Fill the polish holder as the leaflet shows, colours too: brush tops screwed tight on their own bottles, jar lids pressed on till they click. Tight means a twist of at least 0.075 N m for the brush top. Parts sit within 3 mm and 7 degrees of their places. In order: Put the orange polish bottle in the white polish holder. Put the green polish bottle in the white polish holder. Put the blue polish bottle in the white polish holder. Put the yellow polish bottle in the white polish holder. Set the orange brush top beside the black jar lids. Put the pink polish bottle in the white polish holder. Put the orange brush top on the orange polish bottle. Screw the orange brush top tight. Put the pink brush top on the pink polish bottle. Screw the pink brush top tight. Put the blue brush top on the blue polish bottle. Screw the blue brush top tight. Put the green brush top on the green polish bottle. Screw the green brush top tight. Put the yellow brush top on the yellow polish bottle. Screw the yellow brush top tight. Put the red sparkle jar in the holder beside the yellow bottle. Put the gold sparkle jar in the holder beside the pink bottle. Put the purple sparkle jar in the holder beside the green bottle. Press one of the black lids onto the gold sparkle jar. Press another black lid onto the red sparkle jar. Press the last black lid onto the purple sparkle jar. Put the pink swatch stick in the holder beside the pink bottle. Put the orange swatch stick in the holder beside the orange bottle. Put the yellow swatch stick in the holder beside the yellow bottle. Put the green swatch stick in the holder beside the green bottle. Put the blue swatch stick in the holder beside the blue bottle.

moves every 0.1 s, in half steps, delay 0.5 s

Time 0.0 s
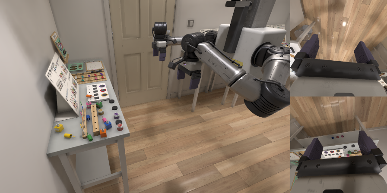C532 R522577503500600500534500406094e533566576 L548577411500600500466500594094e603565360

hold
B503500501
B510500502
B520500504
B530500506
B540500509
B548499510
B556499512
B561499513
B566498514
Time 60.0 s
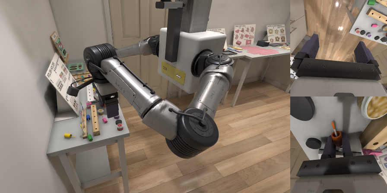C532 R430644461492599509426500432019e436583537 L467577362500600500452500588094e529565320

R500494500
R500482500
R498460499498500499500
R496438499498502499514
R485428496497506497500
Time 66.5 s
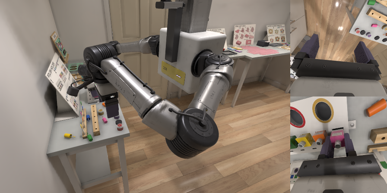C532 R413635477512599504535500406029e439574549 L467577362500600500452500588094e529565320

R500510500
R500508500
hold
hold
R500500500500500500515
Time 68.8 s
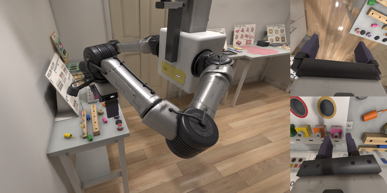C532 R416627474506600504563500422034e439572550 L467577362500600500452500588094e529565320

R521498481489430501500
R521500481489430501500
R520500482490430500500
R522500482490430497500e498496499
R522502482490430497500e497496495
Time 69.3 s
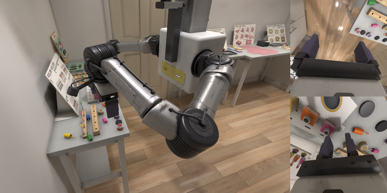C532 R421628470499600498597500476034e439572550 L468577362500600500452500588094e529565320

R522508482490432497500
R520524485491440495500
R516536487494454495500
R508538494497474497500
R503528497498488499500
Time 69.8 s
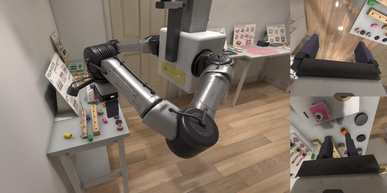C532 R427628464505599489590500544034e439572549 L467577362500600500452500588094e529565320

R500514500
hold
hold
R502508501
R502516501
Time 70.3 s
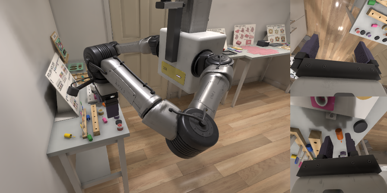C532 R430635462512598487573500568034e438575547 L468577362500600500452500588094e529565320

R502528501
R500536500
R500534500
R500522500
R499510502
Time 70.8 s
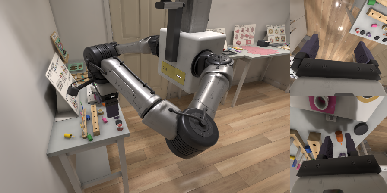C532 R430637462512598487573500568034e438576547 L467577362500600500452500588094e529565320

hold
hold
R500500500502500501477
hold
hold
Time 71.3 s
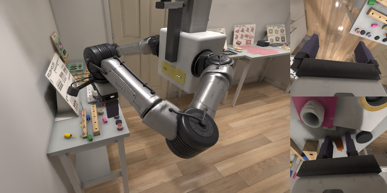C532 R430644462512598487573500568034e439579546 L467577362500600500452500588094e529565320

hold
hold
hold
hold
hold
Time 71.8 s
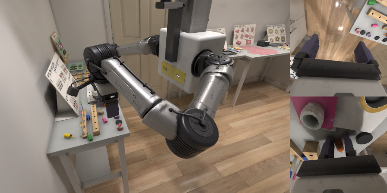C532 R430644462511599488573500568020e439579546 L467577362500600500452500588094e529565320

R500486500
R500470500
R499446502502498501500
R496424505505496504500e493460505
R490410512513490513500
R485410521522484523500
R479430532532478537500
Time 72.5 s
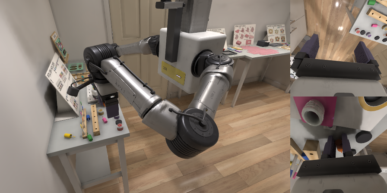C532 R430641462511599488573500568019e439578547 L468577362500600500452500588094e529565320

R474454538537472546500
R471478541539470553500
R469490542537470556500
R468494539533468558500
R468494539532468559500
